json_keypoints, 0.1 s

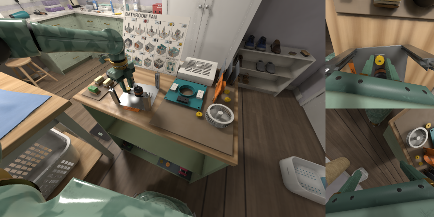R 418 -359 1114, 0 0 -100, 50 87 0, 110. L 561 300 899, 0 0 -100, 95 -31 0, 32. Base. Head 14 51. Camera 185 19 1263, 61 16 -78, 25 -97 0
{"right": {"points": [418.2, -358.7, 1233.7, 385.8, -415.3, 1113.8, 450.7, -302.7, 1113.6]}, "left": {"points": [560.1, 299.3, 1019.3, 585.4, 291.5, 899.4, 535.9, 307.5, 899.2]}, "base": [0.0, 0.0, 0.000], "head": [0.249, 0.887]}

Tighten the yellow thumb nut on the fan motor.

{"right": {"points": [418.2, -358.9, 1233.6, 385.9, -415.5, 1113.7, 450.7, -302.9, 1113.5]}, "left": {"points": [560.7, 299.3, 1017.9, 583.4, 291.8, 897.8, 536.8, 306.8, 898.0]}}
